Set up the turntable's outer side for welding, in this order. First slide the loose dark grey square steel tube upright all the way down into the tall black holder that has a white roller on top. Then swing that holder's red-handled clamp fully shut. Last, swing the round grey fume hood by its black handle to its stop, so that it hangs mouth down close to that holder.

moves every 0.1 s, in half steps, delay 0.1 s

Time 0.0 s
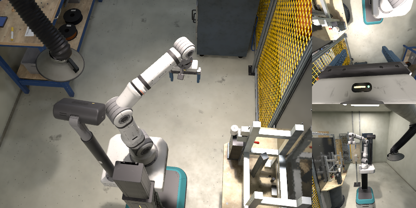C560 R504806454500600500401500514110e433782405

hold
R508506490
R522516476502498500497
R539530458502494500500
R552540441502492500500
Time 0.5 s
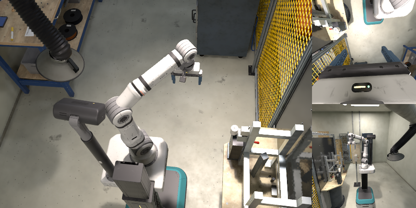C560 R506809451500600501401500513107e433782405

R562548431502492500500
R568552426502492500495
R569554424502492500500
R569554424502492500500
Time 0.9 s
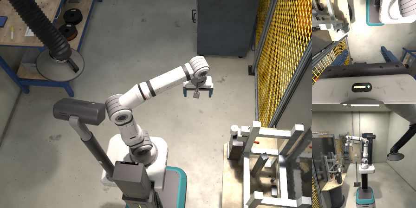C560 R519818438500600503400499508102e433781408

R569556424502492500500
R569556422502490500496
R569556422502490498500
R569554422502490498497
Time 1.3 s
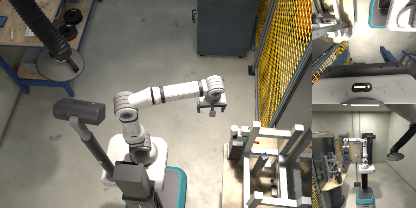C560 R533830422499600506400499501098e441781411

R569554424502492500500
R571554424504492499500
R571556424504492499500
R569556424502490500495
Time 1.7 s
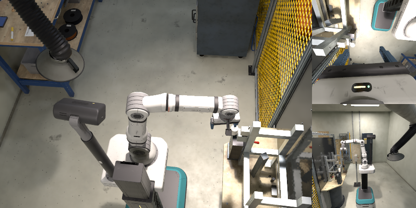C560 R547840407499600509400499495095e454782410

R569554424502490500500
R571556424502492500500
R569556424502492500500
R569556424502492500495
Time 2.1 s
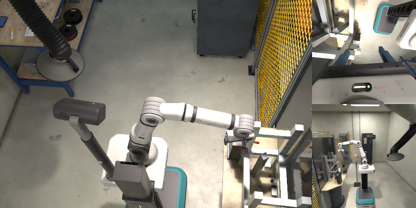C560 R563853390498599511401499488090e474787404

R569556426502490500500
R572556427502490500497
R574562441504490499500
R578570461504490499500
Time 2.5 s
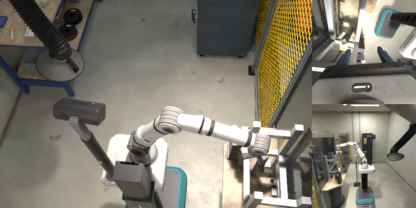C560 R576863377497599513402499482082e487793397

R578576491502490500500
R575578522502490500497
R568574550502492500500
R559568564502492500500
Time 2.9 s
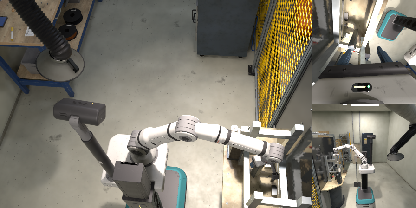C560 R591878376495599515403499475079e504805393

R549558564502494500500
R539548556502494500500
R530536541
R522526530502496498500
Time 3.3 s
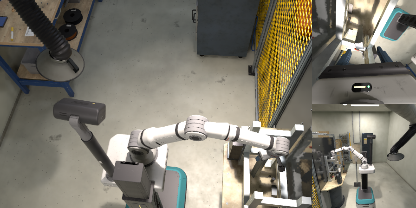C560 R601889389494599516404499471079e514814396

R514516518
R505506507502500500500
hold
hold
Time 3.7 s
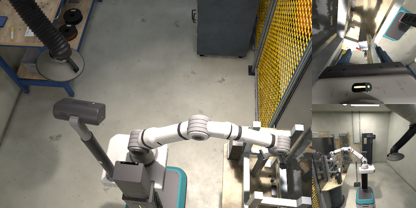C560 R603892392495598517405500470079e517817398

R498502502500500500490
R499514504500498500500
R501530508500496500481
R500546510500494500500
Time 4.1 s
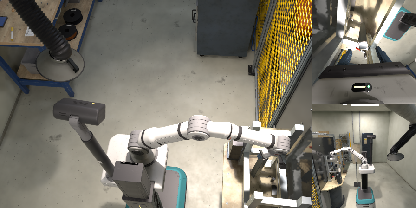C560 R603894392495598517405500469070e517817398

R500550512500494500491
R498548511
R500544508
R499536506
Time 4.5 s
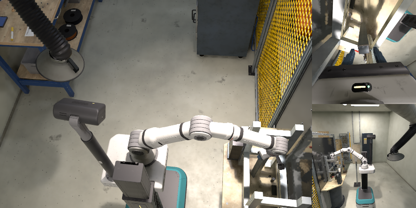C560 R603904394494598517406500466057e519819399

R497526505
R498512502
R498504502500500500497
R500500500500500500497
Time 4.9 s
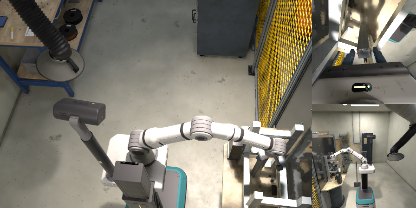C560 R603908395494598517406500466057e520820399

hold
R500498500500500500460
R500500500500500500460
R500500500500500500460
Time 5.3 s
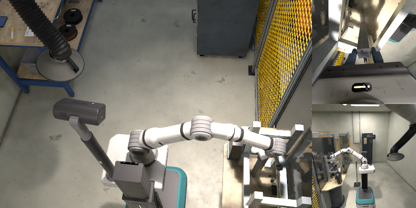C560 R603908395494598517406500466041e520820399

R500500500500500500464
hold
hold
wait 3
R499484496500508500500
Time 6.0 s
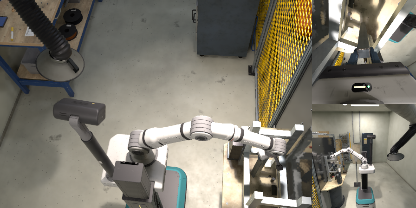C560 R603908395494598516406500466035e520820399

R498464490500516500500
R494438481500526498500
R494416477500534498500
R494408477498538498500
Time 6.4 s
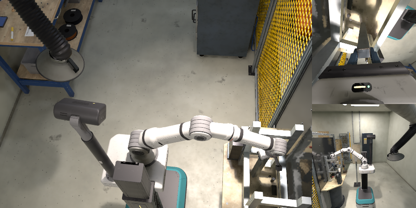C560 R602903393495598517403500476035e518818398

R495410483498540498500
R496416489500540498500
R495418493502540498500
R497418493500540498500
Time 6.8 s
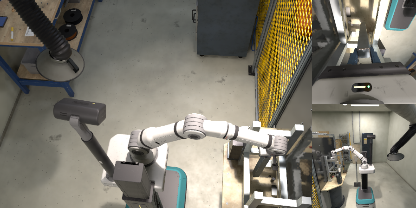C560 R601886390500599517400500504035e511811397

R497418496498540498500
R495418497500540498500
R495420497500540498500
R497420494500540498500
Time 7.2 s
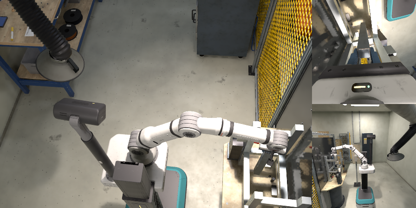C560 R600871389505599516405500532035e507806398

R497418496500540500500
R498420498502540498500
R495420495500540498500
R491422496500540498500
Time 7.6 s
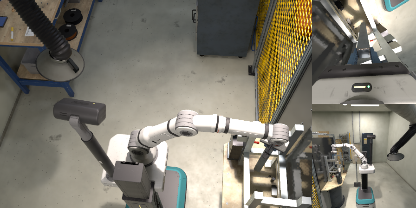C560 R600855388509598515418499558035e504804398

R487428498500540500500
R478442504500540498500
R467454506498540498500
R448470514500540498500
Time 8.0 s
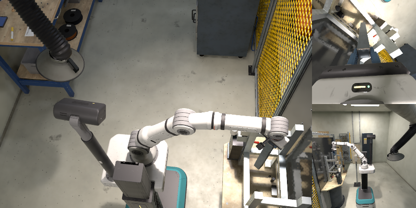C560 R597842387513599511438500578035e500801399

R438482518500540500500
R432490519500540500500
R431490521500540502500
R429492522500540502500
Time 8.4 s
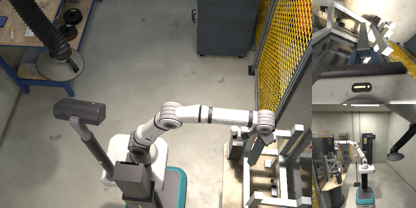C560 R586839390517598506463501593035e485792403

R429494522500540502500
R428494520500540500500
R429494522500540500500
R431492521500540500500
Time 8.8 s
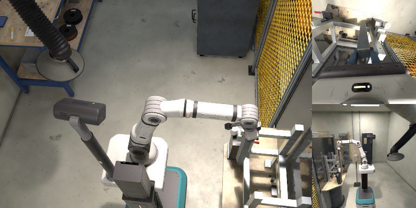C560 R572839395518598501491500600035e470785407

R433494525500540502500
R440494530502540500500
R448494538500540500500
R462494548500540500500
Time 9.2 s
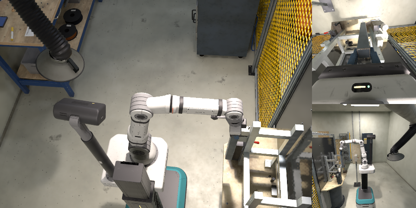C560 R557839401517598496523500597035e454782410

R472496556500540500500
R486498568502540500500
R494498574502540500500
R501498583502540500500
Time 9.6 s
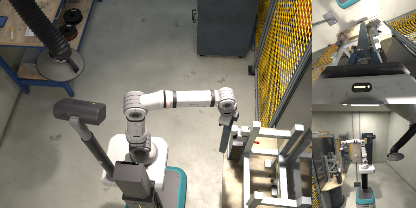C560 R552839411516598491546501589035e451782411

R508498584500542500500
R508498586500542500500
R508498586502540500500
R508500586502540498500
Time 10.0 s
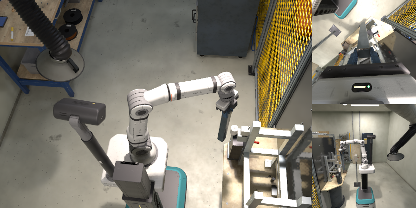C560 R553839428512598487570501571035e456782414

R508498584500540500500
R513498579500540500500
R521500569500540500500
R536502548500540498500
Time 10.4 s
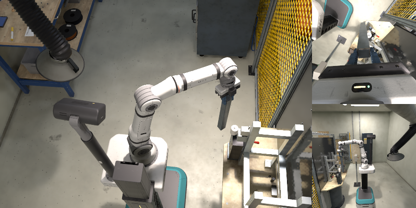C560 R555840445508598484587501549035e465784420

R548500526500540500500
R564500504502540498500
R575502488502540498500
R581502479500540498500
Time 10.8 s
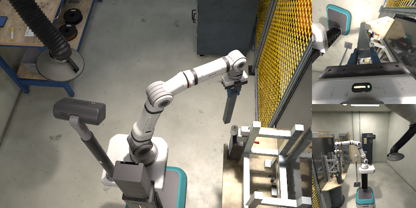C560 R565841452503599483598501522035e477789426

R579502477498540500500
R570502475500536500500
R553502470500530498500
R519502460500518498500
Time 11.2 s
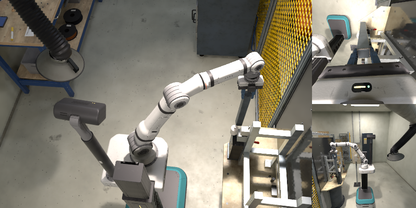C560 R581843447498598482600501494035e495798429

R491504455500508498500
R476502460
R478500470
R489498484500500502500
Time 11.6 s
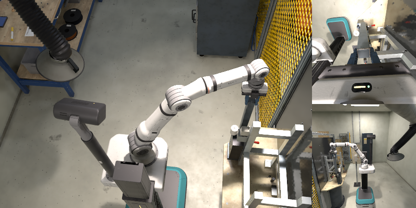C560 R582844439498598483599499486035e494798425

hold
R498494500
hold
hold
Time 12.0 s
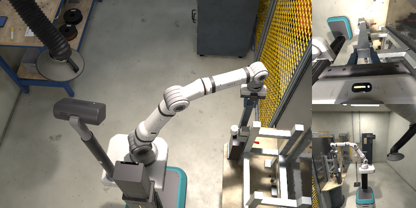C560 R581845437498598483599500486035e493797424

hold
R498494500
R496492499
hold
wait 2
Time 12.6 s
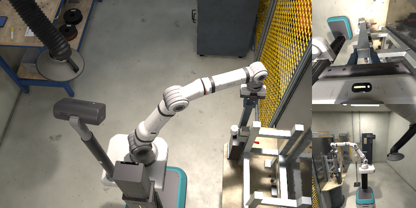C560 R580845437497598483599500486035e493796424

hold
R498496498
R497500496
R497502493
R497504493
R497504493
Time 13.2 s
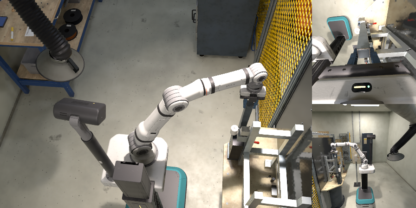C560 R580846436498598483599500486035e492796424

R497502493
R496502491
R496502489
R496502491
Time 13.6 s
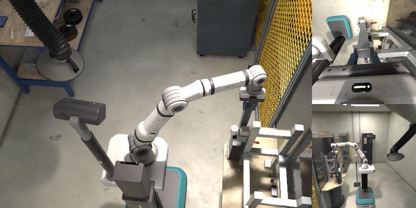C560 R580848434498598483599500486035e491795423

R497502493
R497504494
R497504494
R497504496
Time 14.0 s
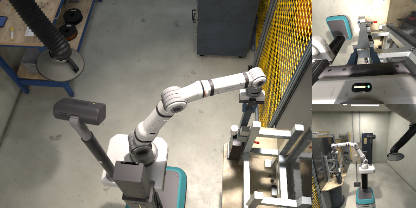C560 R579850433498598483599500486035e491795422

R500506498
R498506500
R498506500
R498504500
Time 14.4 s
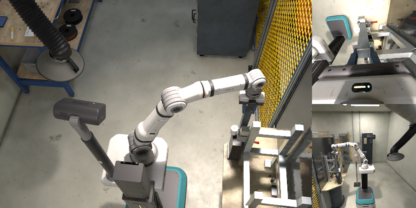C560 R579852433498598483599500486035e490795422

hold
hold
hold
R498512500
R498534500
